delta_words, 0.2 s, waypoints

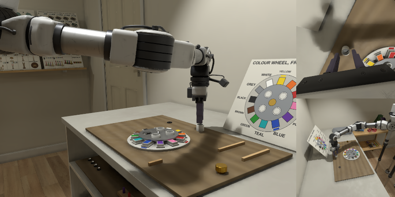R 183 214 874, 0 100 0, -27 0 -96, 39. Base. Camera 273, 0 15 99, 100 3 0

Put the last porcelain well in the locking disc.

R down 7 near 1 tipaway 0 B500500500
